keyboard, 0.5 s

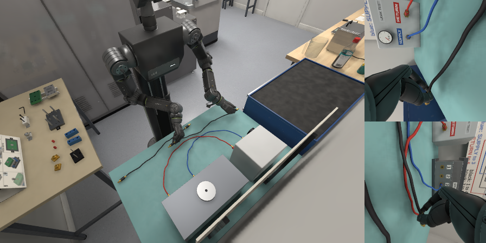R -98 874 525, -51 71 -49, 69 0 -72, 0, tips 13 28 105, 14 45 106, 6 37 55, -8 35 49, -18 35 45. L 286 875 748, 65 69 32, -45 0 90, 0, tips 13 -29 105, 14 -46 106, 6 -37 58, -8 -34 51, -18 -34 46. Base. Camera 921, -5 79 61, 100 6 0

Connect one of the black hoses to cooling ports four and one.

R> d5 r8 s10 x1 thumb 0 2 -1 middle 0 0 -2 ring 0 1 -1 little 0 1 -2 L> a3 r8 s14 e1
